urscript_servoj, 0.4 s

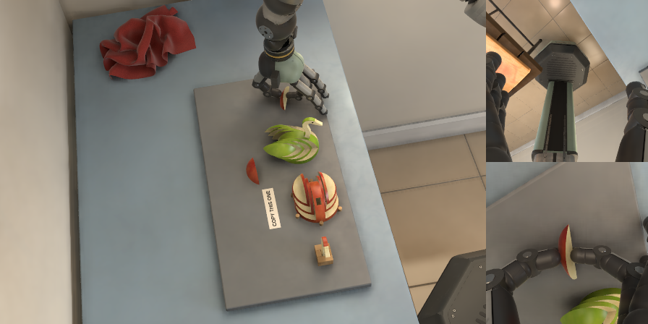R joints -2 114 -86 100 -2 17 -19, 83 -678 19, -1 4 -100, -35 94 4, 8, tips 0 -15 128, 23 82 142, 0 11 130, -23 88 140. L joints 126 7 -107 95 -74 34 -93, 485 -19 333, 0 0 -100, 0 -100 0, 126, tips 0 76 145, 23 -74 147, 0 -74 147, -23 -74 147. Torso joints 783. Base. Camera 883 -119 1270, -41 -36 -84, -57 82 -8
servoj([-0.0390, 1.9963, -1.5063, 1.7445, -0.0301, 0.2892, -0.3387]) # right
rq_move(239) # right
set_thumb([0.000, -0.015, 0.128]) # right
set_index([0.023, 0.082, 0.142]) # right
set_middle([0.000, 0.011, 0.130]) # right
set_ring([-0.023, 0.088, 0.140]) # right
servoj([2.1993, 0.1227, -1.8714, 1.6590, -1.2976, 0.6018, -1.6168]) # left
rq_move(0) # left
set_thumb([0.000, 0.076, 0.145]) # left
set_index([0.023, -0.074, 0.147]) # left
set_middle([0.000, -0.074, 0.147]) # left
set_ring([-0.023, -0.074, 0.147]) # left
set_torso([0.783])
set_base([0.000, 0.000, 0.0000])

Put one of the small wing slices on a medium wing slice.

servoj([-0.0388, 2.0213, -1.5061, 1.7649, -0.0321, 0.2862, -0.3377]) # right
rq_move(255) # right
set_thumb([0.000, -0.013, 0.127]) # right
set_index([0.023, 0.082, 0.143]) # right
set_middle([0.000, 0.007, 0.128]) # right
set_ring([-0.023, 0.082, 0.143]) # right
servoj([2.1994, 0.1236, -1.8713, 1.6597, -1.2974, 0.6016, -1.6168]) # left
set_base([0.000, 0.000, 0.0002])
